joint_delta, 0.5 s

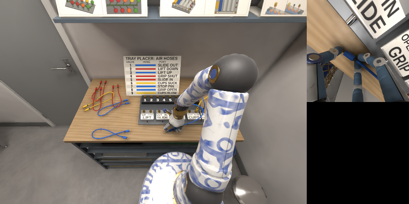R joints 12 28 16 131 -14 22 86, 395 19 16, -1 3 -100, 34 -94 -4, 27, tips 0 -48 146, 7 4 147, -8 4 147. Torso joints 594. Base. Head 0 50. Camera 17 151 734, 64 0 -77, 0 -100 0

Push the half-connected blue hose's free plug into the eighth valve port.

R627473611488594577368499t500501500i499500499m501500500 B500500500
